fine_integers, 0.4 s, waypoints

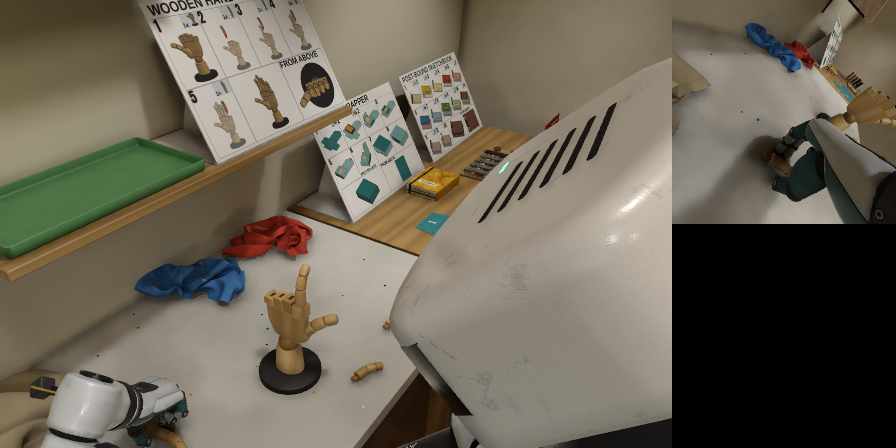R 583 -241 16, -3 -7 -100, 12 -99 7, 31, tips 15 24 124, 23 69 125, 6 69 125, -10 40 66, -22 39 60. Base. Camera 53 188 761, 38 -78 -50, -90 -44 0
58328,-24102,1645,30626,1847,-459,3067,1458,2373,12419,2341,6931,12529,608,6950,12499,-980,4025,6612,-2161,3945,5965,0,0,0

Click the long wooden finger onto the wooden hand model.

58277,-24136,1366,30587,1851,-516,1140,1638,3958,12040,2240,6091,12329,607,6093,12298,-980,4025,6312,-2061,3945,5665,0,15,1
